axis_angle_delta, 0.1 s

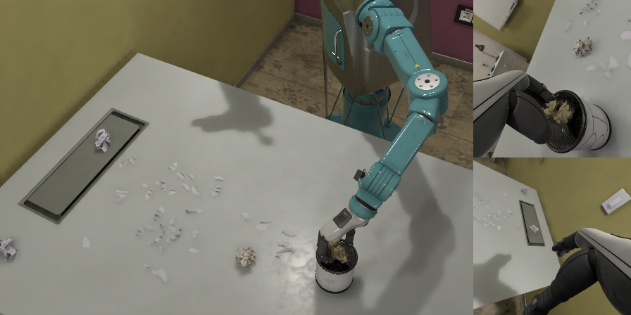R 456 59 412, 0 0 -100, 100 0 0, 96, tips 15 -12 123, 21 106 124, 4 106 125. L 436 764 117, -3 15 -99, -99 -15 0, 31, tips 15 -21 124, 21 -66 125, 5 -68 125. Camera 789 1443 1344, -13 -64 -76, -96 26 -6

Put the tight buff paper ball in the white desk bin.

right position: 0.0 0.0 0.0
left position: 0.0 0.0 0.0; gripper: 3.0; thumb: 0.0 0.1 0.0; index: 0.0 0.1 0.0; middle: 0.0 0.1 0.0
